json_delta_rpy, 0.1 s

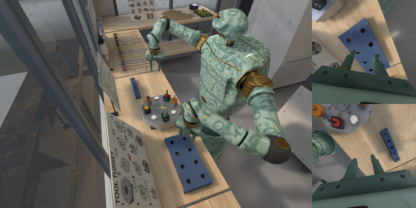R 441 -221 1036, 1 1 -100, 94 -35 1, 40. L 431 286 960, 1 0 -100, -71 70 -1, 52. Base. Camera 674 628 1621, -18 -66 -73, -96 29 -3

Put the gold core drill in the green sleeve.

{"right": {"position": {"x": -0.3, "y": -0.4, "z": -0.5}}}
